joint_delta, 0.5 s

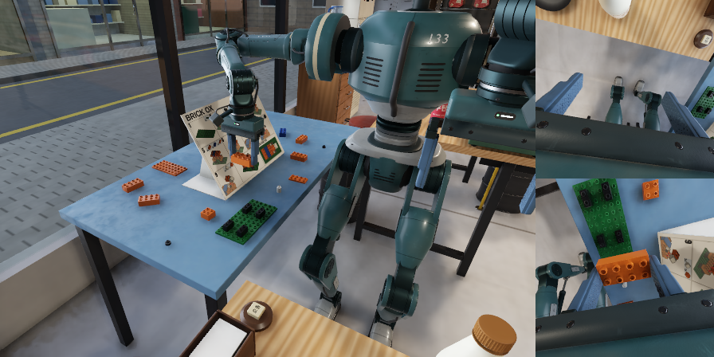R joints -2 89 -11 134 -100 81 46, 295 -345 185, 0 0 -100, -3 -100 0, 63. L joints 86 30 -62 84 83 -116 51, 512 169 360, 0 0 -100, 0 -100 0, 110. Torso joints 378. Base. Camera 946 109 575, -75 -43 -50, -50 87 0

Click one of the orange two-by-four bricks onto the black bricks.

R562287372460307590490490 L499500500501500500500500 B500500500
